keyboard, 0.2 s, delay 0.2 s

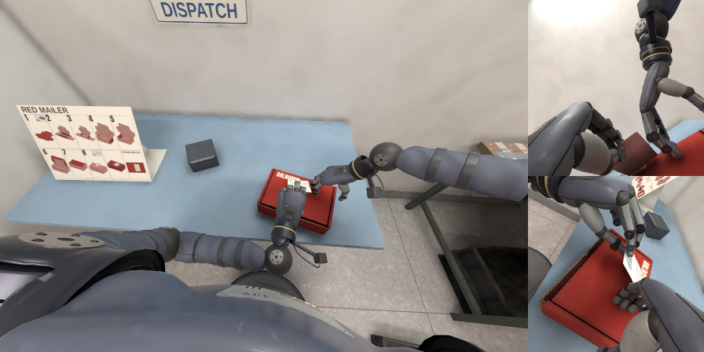R 225 539 297, 11 99 -9, -93 13 34, 65, tips 15 7 124, 21 87 125, 4 87 125, -12 88 122, -28 90 109. L 114 488 289, 26 53 81, -15 85 -51, 0, tips 14 -39 124, 20 -50 124, 4 -47 124, -10 -43 56, -22 -42 50. Base. Camera 1439, 0 82 58, 100 0 0

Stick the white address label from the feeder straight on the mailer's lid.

R> z5 L> a1 r2 thumb -1 1 1
